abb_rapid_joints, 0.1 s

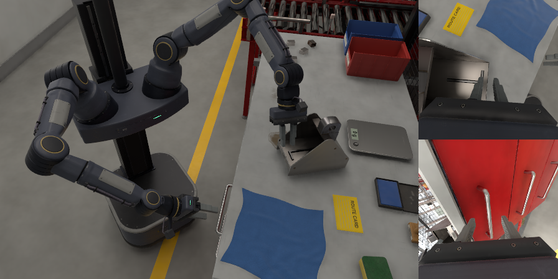R joints 22 83 36 75 11 17 2, 612 34 155, 31 78 -54, -41 -40 -82, 59. L joints 36 40 31 79 -33 43 -22, 611 348 328, 39 -16 -91, -37 -93 0, 22. Torso joints 564. Camera 1088 -252 1101, -59 36 -72, 53 85 -1
T_ROB_R: MoveAbsJ [22.2,82.8,36.0,74.8,10.6,16.5,1.6], vmax, fine, tool0;
T_ROB_R: g_MoveTo 59.1;
T_ROB_L: MoveAbsJ [36.3,40.0,30.8,79.4,-33.0,43.0,-22.1], vmax, fine, tool0;
T_ROB_L: g_MoveTo 22.0;
Set_torso [564.3];

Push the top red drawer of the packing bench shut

T_ROB_R: MoveAbsJ [26.1,77.7,36.3,80.3,10.6,17.9,1.4], vmax, fine, tool0;
T_ROB_R: g_MoveTo 72.7;
T_ROB_L: MoveAbsJ [38.2,34.5,34.0,83.6,-32.5,45.0,-20.4], vmax, fine, tool0;
T_ROB_L: g_MoveTo 60.0;
